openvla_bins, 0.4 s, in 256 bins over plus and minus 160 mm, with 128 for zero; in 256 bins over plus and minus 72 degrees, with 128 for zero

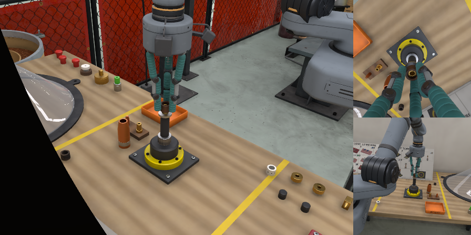R -25 -32 758, -4 84 54, 81 34 -47, 23. Base. Camera 558, 4 -84 -55

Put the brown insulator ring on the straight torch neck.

128 132 131 128 128 128 1 128 128 128
